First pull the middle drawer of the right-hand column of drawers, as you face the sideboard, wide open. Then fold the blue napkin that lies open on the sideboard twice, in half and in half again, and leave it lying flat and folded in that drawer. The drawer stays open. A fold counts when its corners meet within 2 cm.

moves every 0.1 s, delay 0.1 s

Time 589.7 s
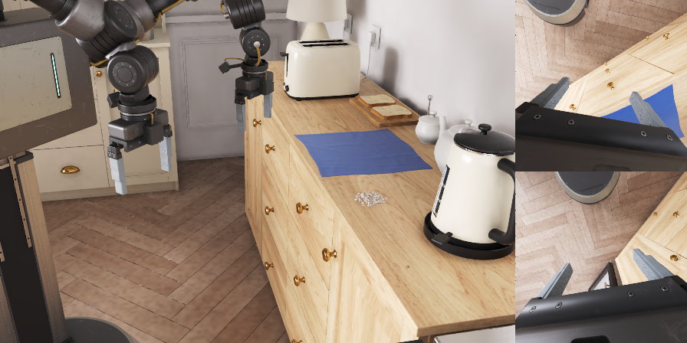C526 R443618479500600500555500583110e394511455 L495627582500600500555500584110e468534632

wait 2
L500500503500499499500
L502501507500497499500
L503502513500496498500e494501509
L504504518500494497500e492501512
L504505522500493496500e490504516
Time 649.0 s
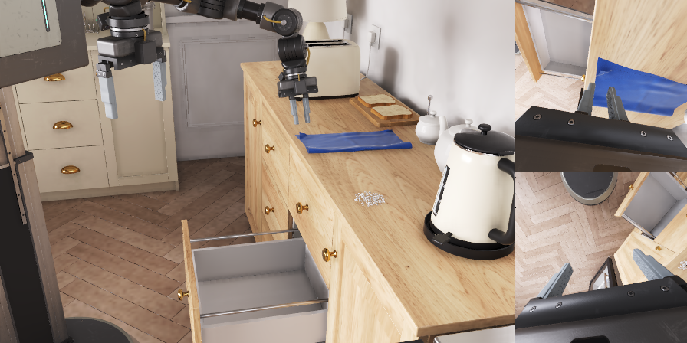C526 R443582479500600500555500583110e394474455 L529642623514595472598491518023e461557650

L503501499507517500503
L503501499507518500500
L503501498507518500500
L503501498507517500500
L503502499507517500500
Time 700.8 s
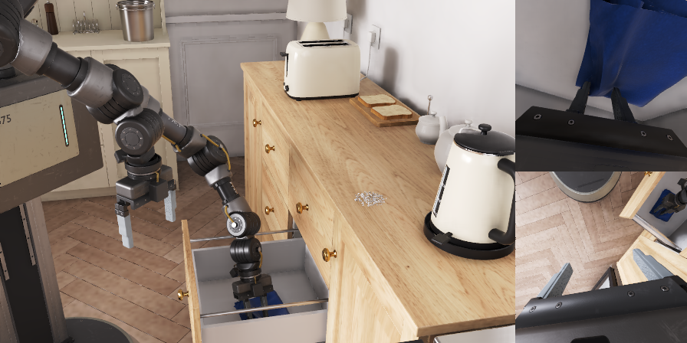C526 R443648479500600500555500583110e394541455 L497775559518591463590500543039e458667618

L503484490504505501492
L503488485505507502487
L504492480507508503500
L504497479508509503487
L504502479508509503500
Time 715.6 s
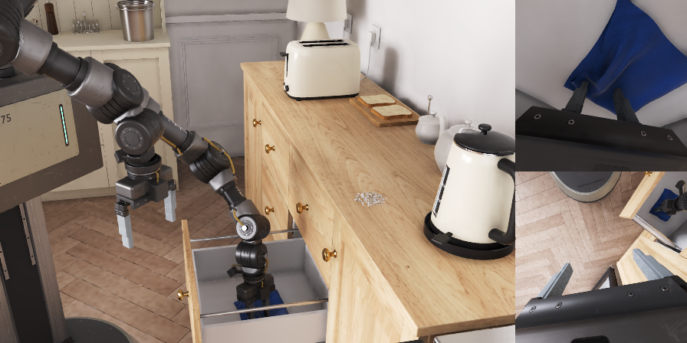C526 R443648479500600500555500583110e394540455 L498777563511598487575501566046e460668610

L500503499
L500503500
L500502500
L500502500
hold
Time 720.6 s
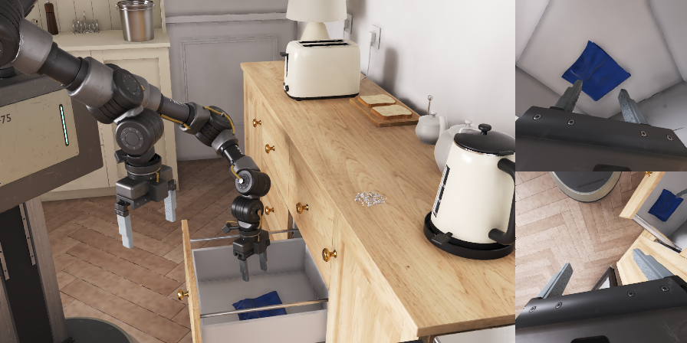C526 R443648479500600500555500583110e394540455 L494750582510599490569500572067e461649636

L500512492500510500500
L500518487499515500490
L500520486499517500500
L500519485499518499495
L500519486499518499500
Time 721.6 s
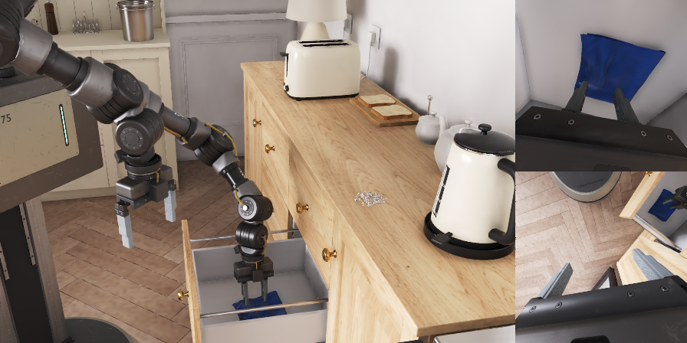C526 R443648479500600500555500583110e394540455 L494767570504599484595501531047e462660622

L500521496
L501518498
L500515499
L500510500
hold
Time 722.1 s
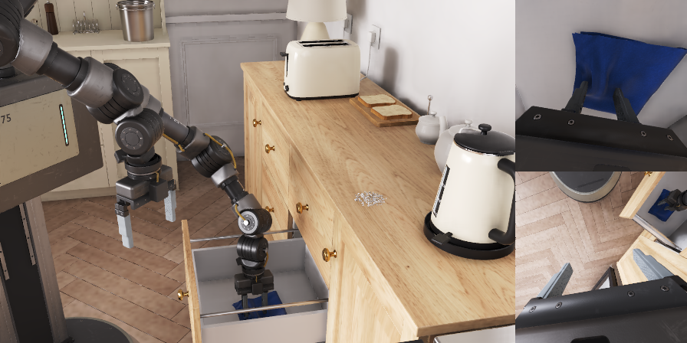C526 R443648479500600500555500583110e394540455 L494776569503599483596501526047e461665614

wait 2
L500500500
L500502500
hold
L500502499500500500497
L500502499
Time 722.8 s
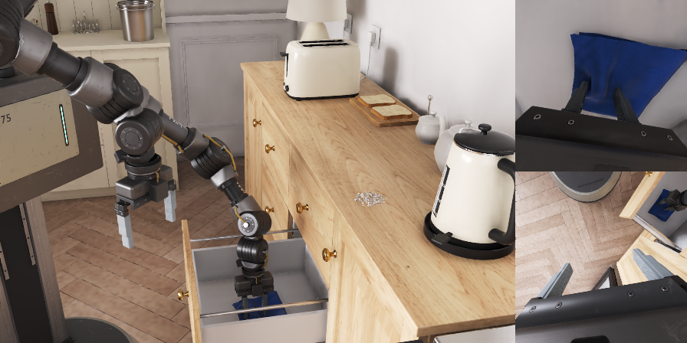C526 R443648479500600500555500583110e394540455 L495778569504599484596501527047e461666613

L500503499
L500503500
hold
hold
hold
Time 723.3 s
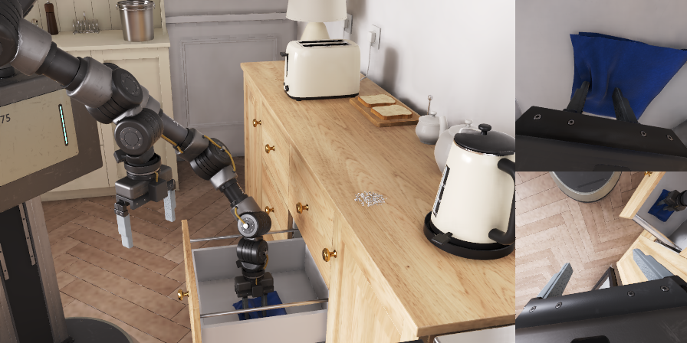C526 R443648479500600500555500583110e394540455 L495778569504599484596501527044e461666612

L499502500500500500506
hold
L498502499500500500506
L497502499
L497502499499500501500
L497502500
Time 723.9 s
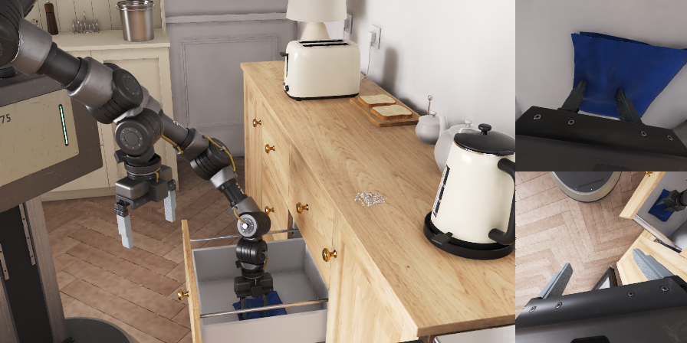C526 R443648479500600500555500583110e394541455 L494778568504599484596500527053e461667612

L497503500
hold
hold
hold
L498497501
L498490502
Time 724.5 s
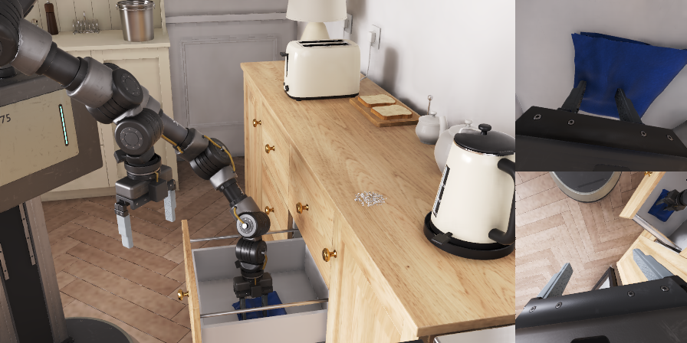C526 R443648479500600500555500583110e394540455 L494778568504598483596501527054e461667613

L500482506500497500500
L500477509500495500500
L500473515500493500500
L501472520500492500500
L501472525500491500500
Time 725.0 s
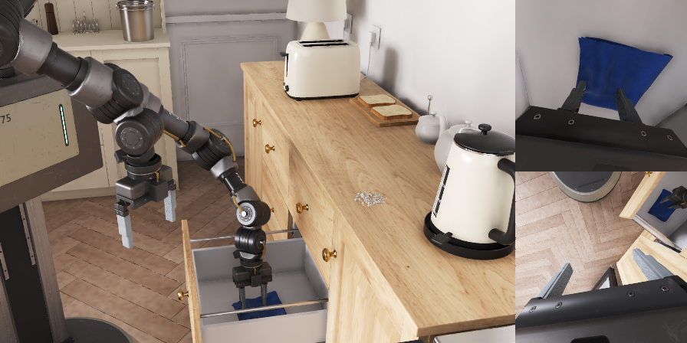C526 R443648479500600500555500583110e394540455 L493769572505599484595501532054e461661622

L501474525500492500500
L501483516500495500500
L500494506
hold
hold
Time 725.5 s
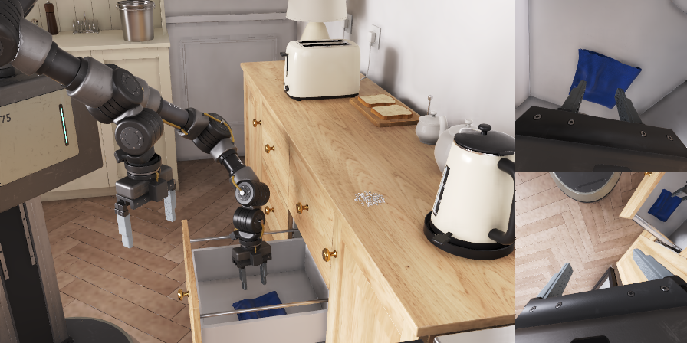C526 R443648479500600500555500583110e394540455 L494759581507599484591500542054e460654633

hold
L498478501500497500512
L497457502500494500523
L496444503500493499500
L495445502499493499522
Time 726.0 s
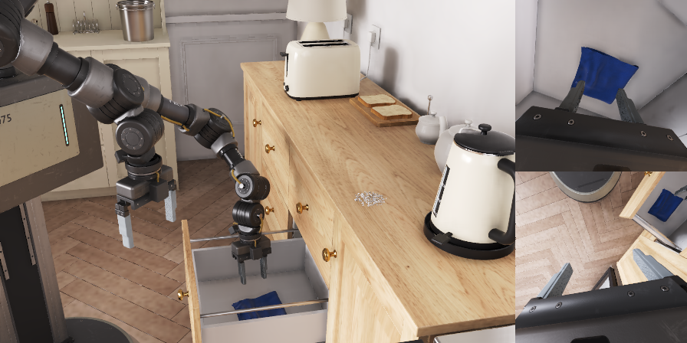C526 R444648479500600500555500583110e394540455 L493751581507599485589500546065e460649637

L495446503499493500500
L494447503499493500508
L494448504499493500500
L493449504499494500507
L492450504500494500500
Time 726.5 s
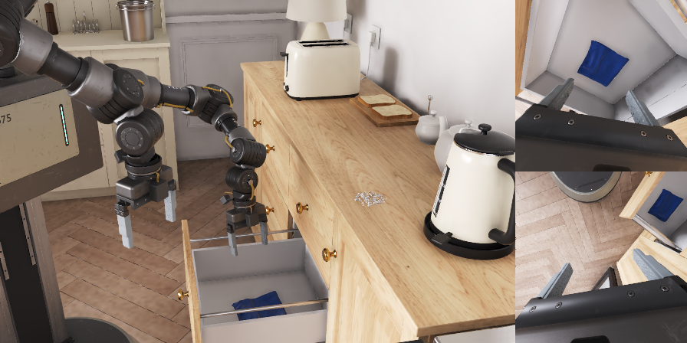C526 R443648479500600500555500583110e394541455 L490724583511598484583500557095e461633646

L492451504500494500508
L492450505499494500500
L492453505499494500500
L494470503
L498488501
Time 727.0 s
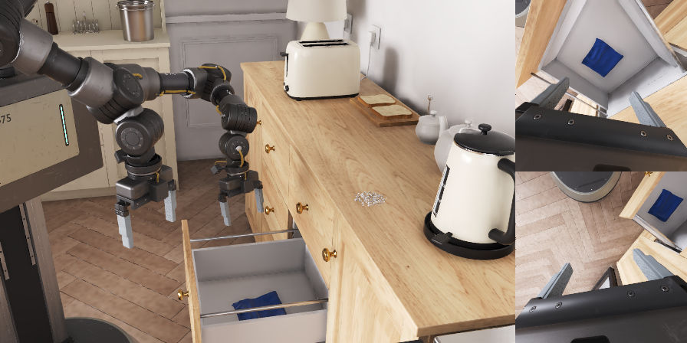C526 R443648479500600500555500583110e394541455 L486699585514598484576500565110e460618652

hold
hold
hold
hold
hold
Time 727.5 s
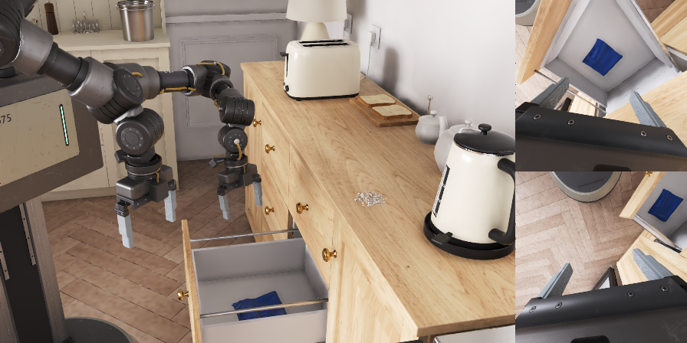C526 R443648479500600500555500583110e394540455 L486696585513598484575500566110e460617653

hold
hold
hold
hold
hold
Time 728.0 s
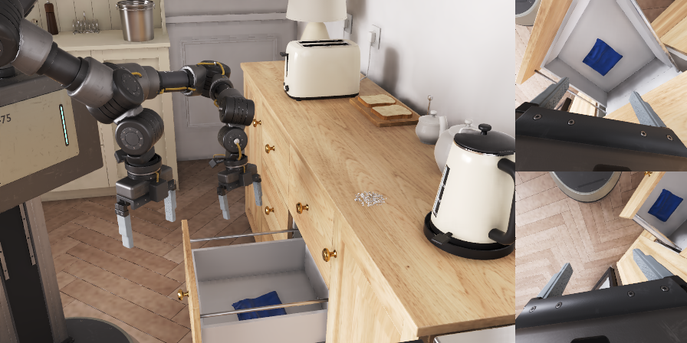C526 R443648479500600500555500583110e394540455 L486696585513598484575500566110e460617653

hold
hold
hold
hold
hold
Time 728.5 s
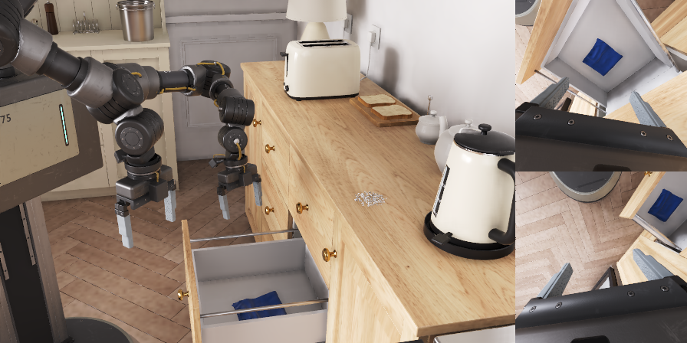C526 R443648479500600500555500583110e394540455 L486696585513598484575500566110e460617653

done
